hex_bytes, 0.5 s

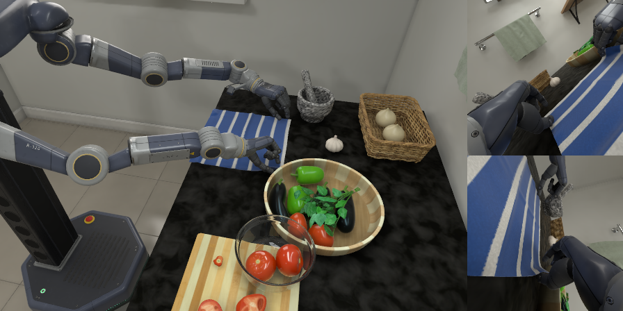R 126 712 728, 64 74 -21, 54 -24 81, 13, tips 15 27 125, 15 67 125, 7 43 74, -10 40 66, -22 39 59. L 180 708 979, 48 80 -36, -63 60 49, 11, tips 15 -29 124, 15 -67 125, 6 -43 74, -10 -40 66, -21 -39 59. Camera 734, 0 68 73, 100 -1 0

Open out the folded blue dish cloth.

80B7FB7E7800800800DCE800800800800800800800800800800800800800800800800800800800800800CF67FA811800800800800800800800800800800800800800
